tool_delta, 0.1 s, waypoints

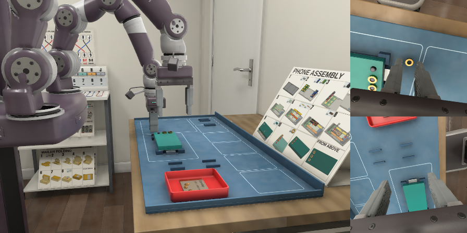R -2 162 779, 1 100 0, -99 1 -17, 70. L -83 284 1046, 0 100 0, -17 0 99, 25. Base. Camera 324, 0 22 97, 100 1 0

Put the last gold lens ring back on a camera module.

R500500501500500499500 L500500510500500500500 B500500500
